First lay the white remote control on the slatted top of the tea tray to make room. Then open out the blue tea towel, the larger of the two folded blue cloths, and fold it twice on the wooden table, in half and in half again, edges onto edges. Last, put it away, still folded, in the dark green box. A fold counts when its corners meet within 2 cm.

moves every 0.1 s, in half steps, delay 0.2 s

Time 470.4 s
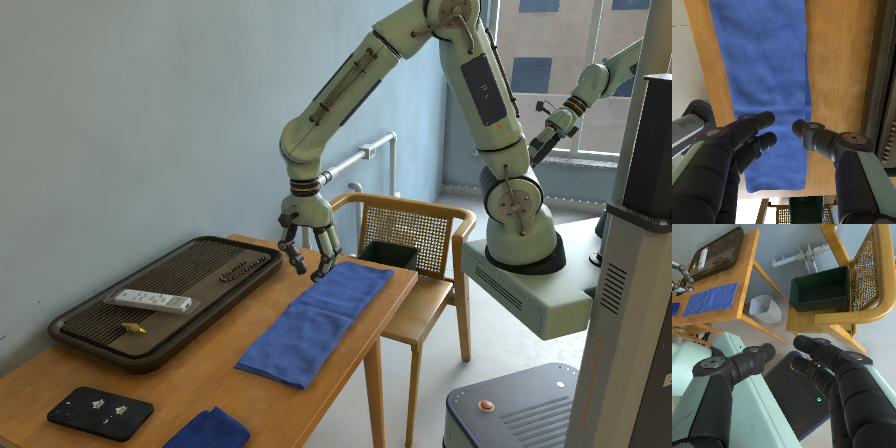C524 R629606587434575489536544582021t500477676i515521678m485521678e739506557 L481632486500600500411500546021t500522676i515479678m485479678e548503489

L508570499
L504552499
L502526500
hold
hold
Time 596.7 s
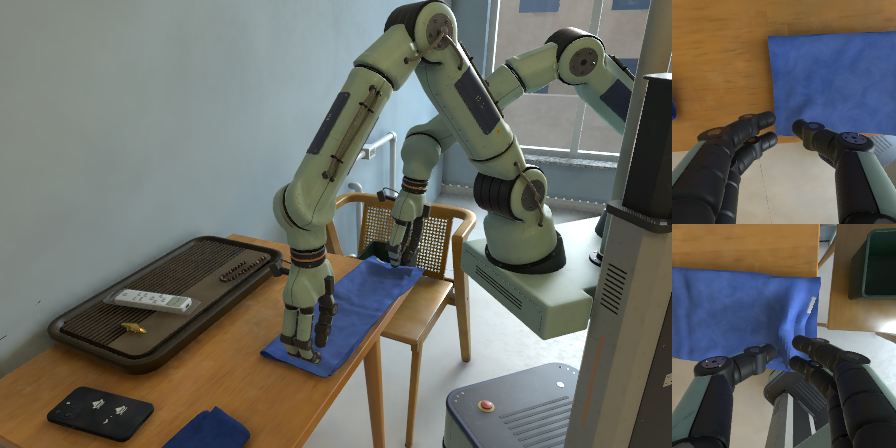C524 R533642521483599499547509588017t500479676i515520678m485518678e621529521 L483642437500600500551500586025t500525677i515477678m485478678e536512477

R480480513502470500500t500494500i500506500m500508500 L474480518502532500500
R481484511502472500500 L476482515502528500500
R485488508502478500500 L482486513500522500500
R492492503500486500500 L491492509500514500500
R496496503
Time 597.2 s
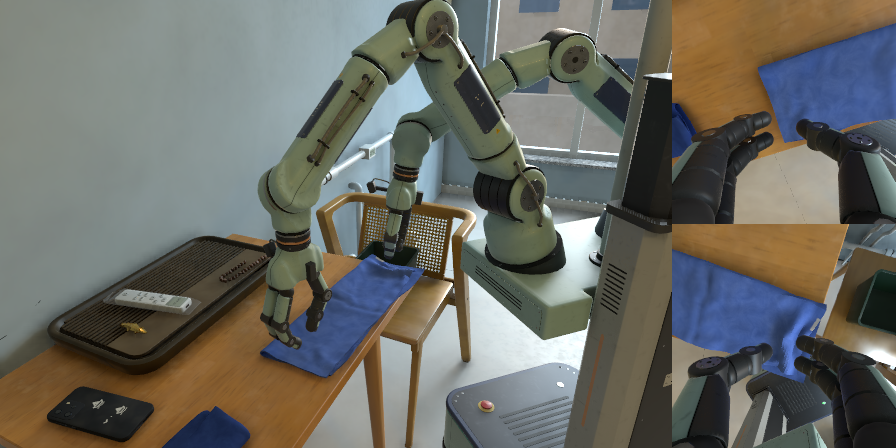C524 R529638523483599497524507597030t500473676i515525678m485525678e620529526 L478637440500600500570500571031t500528677i515475678m485475678e536512478

L500500500
hold
hold
R488510484501496504500 L506512511500488500500
R473520467501494508500 L509526523500474500500
R463528455503492510500 L512534531500466500500
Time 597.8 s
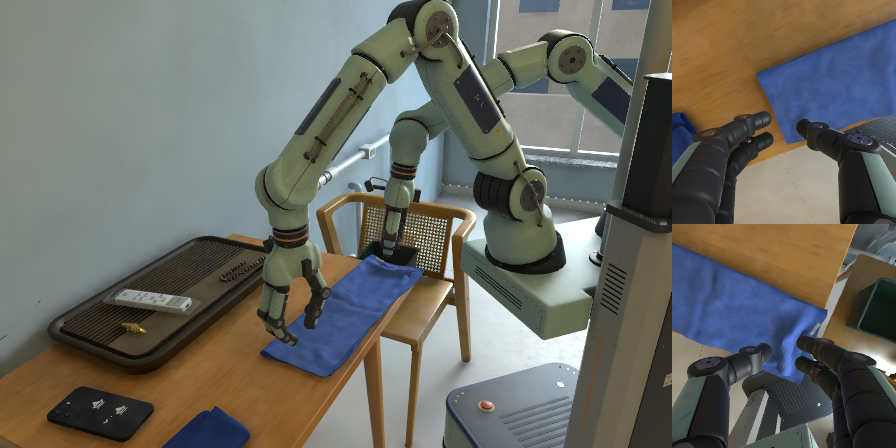C524 R528637524484599496521507598031t500473676i515526678m485526678e619530528 L477636441500600500573500568031t500528677i515475678m485474678e536512478

R461530455503490510500 L512536531500464500500
R468532462503492508500 L510538525500470500500
R478536473501494506500 L506540517500480500500
R488540486 L505540509500490500500
R495538497 L503534504
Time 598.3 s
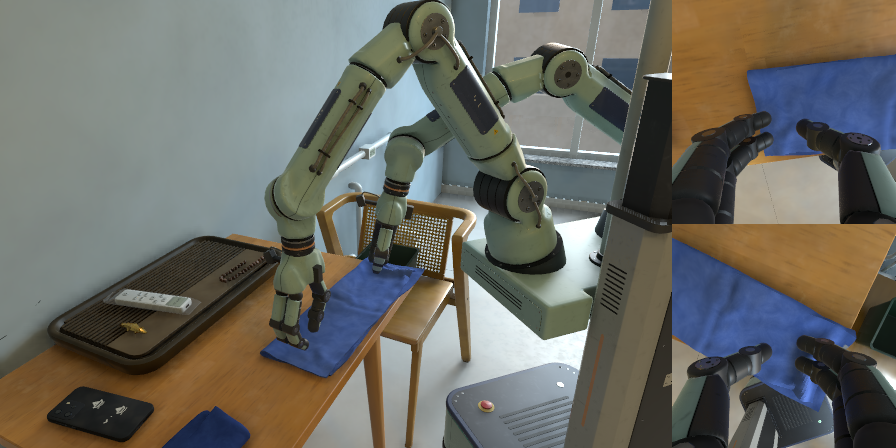C524 R519645513477597497513506599031t500473676i515526678m485526678e614538521 L479646448500600500551500586031t500528677i515475678m485474678e533513479

R500524502500500502500 L500522502
L500508500
R502500500
hold
Rm500500501
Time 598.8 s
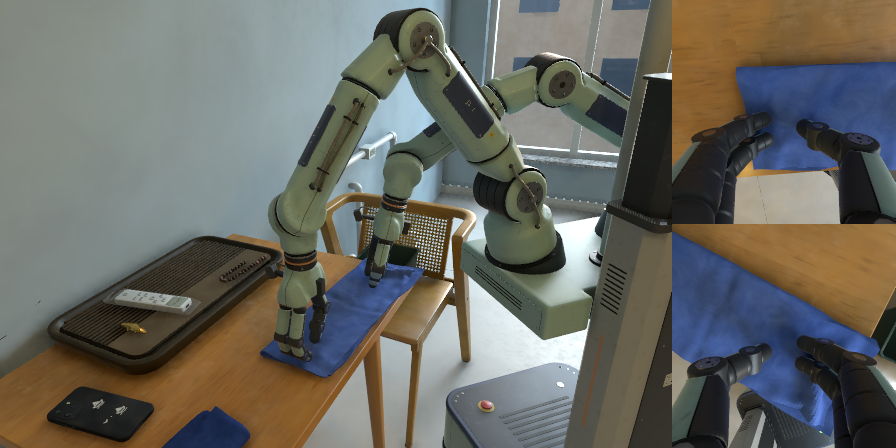C524 R518651512476597497512506599031t500473676i515526678m485526678e612541521 L480652449500600500549500587031t500528677i515475678m485474678e531515478

hold
hold
L500502500
Li500499500
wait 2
R497502510 L499502508500498500500
R494502527500498500500 L499502522
R492500542502496500500 L499500535498496500500
R490500546m500501500 L498500541
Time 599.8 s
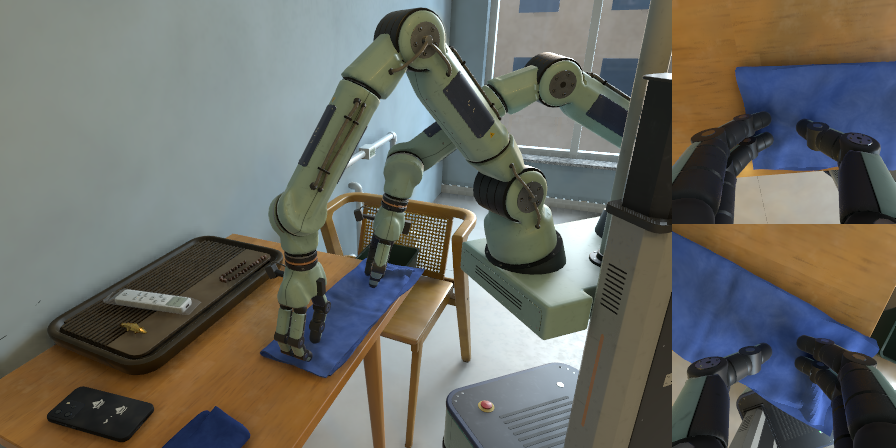C524 R517651513476597497511506599030t500473676i515526678m485525678e612541522 L480652450500600500548500588031t500527677i515474678m485474678e531515478

R490500546502496500500 L498502541500496500500m500499501
R490500546m500502500 L497502539502496500500
R490500546502496502500 L497502539500496500500
R488500546502496502500 L498502541500496500500
R490500544502496500500m500502500 L498502541500496500500
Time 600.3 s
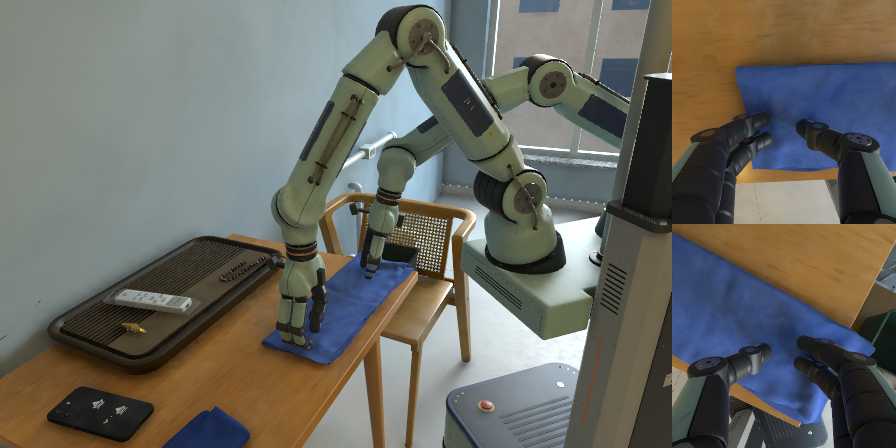C524 R515651525476597498508505600030t500473676i515526678m485525678e610542530 L479652460500600500545500589031t500527677i515474678m485473679e532514482

R490500542502496500500 L497502537502496500500m500501500
R492500531 L498502529t500501500
R496500517 Lm500501499
Rm500502501 L499502504500500500500
Li500501500
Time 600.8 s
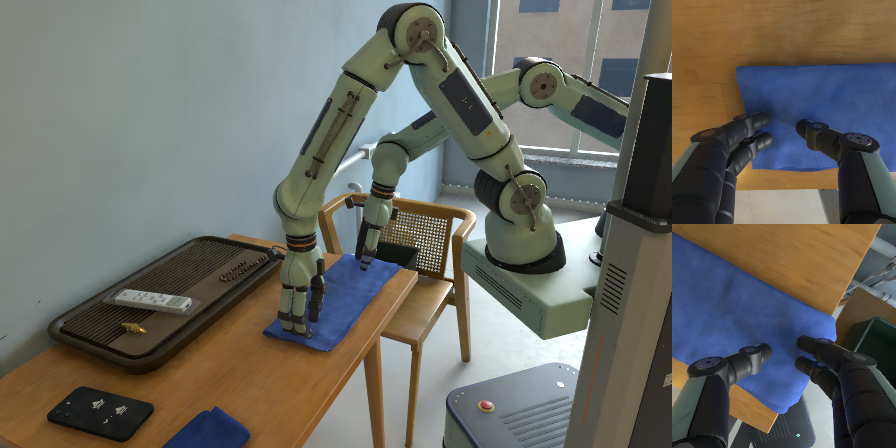C524 R513651534476597498505503600031t500473676i515526678m485526678e609544535 L479652468500600500542500591031t500527677i515474678m485474679e532513484

hold
hold
Rm500501500
hold
hold
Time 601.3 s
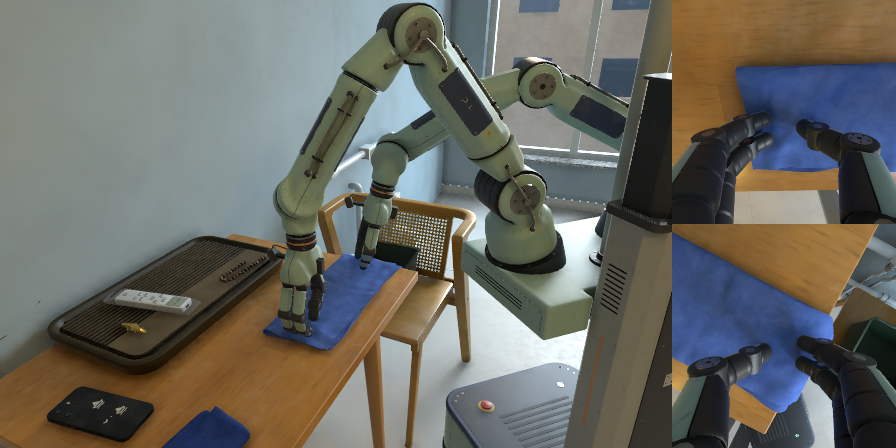C524 R512651535476597498505503600031t500473676i515526678m485527678e609544535 L479652468500600500542500591031t500527676i515474678m485474678e532513484

R506472501m500500501
R515446504
R538432513500500502500m500499500 L497502494m500500501
R564440521501500504500 L494502489
R583448529501500508500 L491502481i500499501m500499501
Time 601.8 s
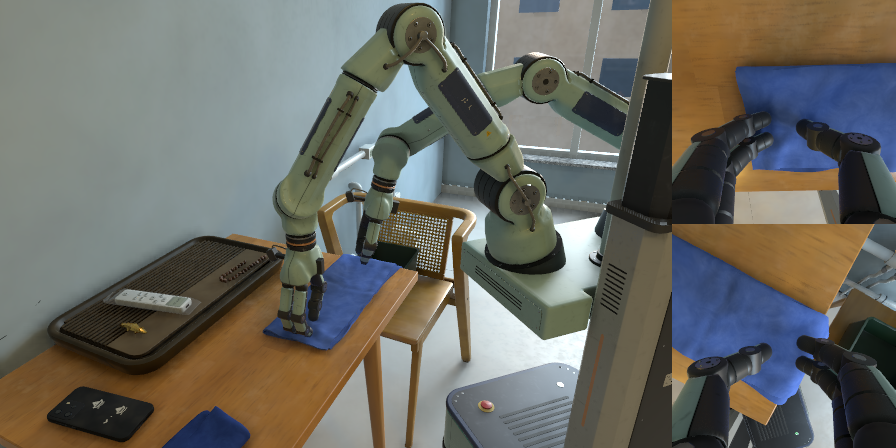C524 R514645535475597498505503600031t500473676i515526678m485527679e611540535 L479652468500600500542500591031t500527676i515474678m485474678e532513484

R593458532501500508500 L489502477
R599462533501500508500 L489502475
R602462534501498506500 L487502476
R602462534501498506500 L489502475t500499500i500498500m500498500
R602462534501500508500 L488502473
